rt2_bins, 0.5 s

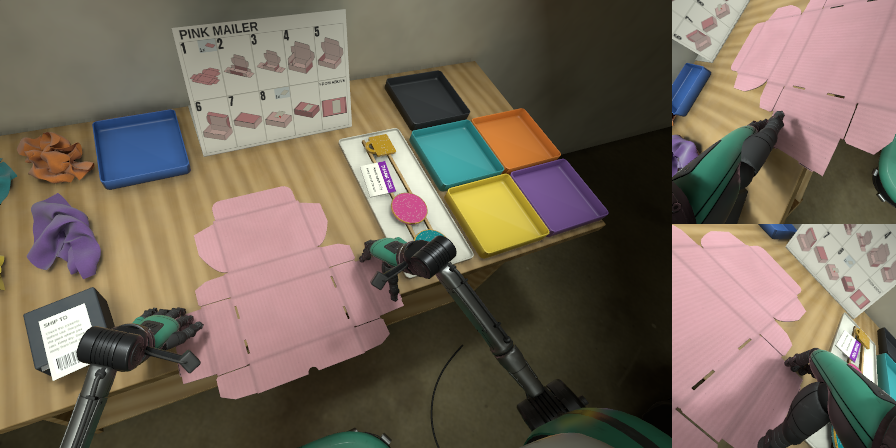R 472 -225 825, -16 -3 -99, 97 17 -16, 96, tips 15 -12 123, 21 106 124, 4 106 125, -12 107 122, -28 104 103. L 433 234 828, -26 15 -95, -82 48 31, 23, tips 55 -104 74, 25 -135 106, 4 -148 107, -16 -136 106, -40 -122 86. Base. Camera 182 103 1654, 45 -29 -84, -35 -93 13

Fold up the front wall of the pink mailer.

0 101 154 151 138 90 145 79 128 144 129 128 113 129 128 112 128 128 113 128 128 117 133 135 110 137 116 119 89 194 128 128 128 128 128 128 128 128 128 128 128 128 128 128 128 128 128 128
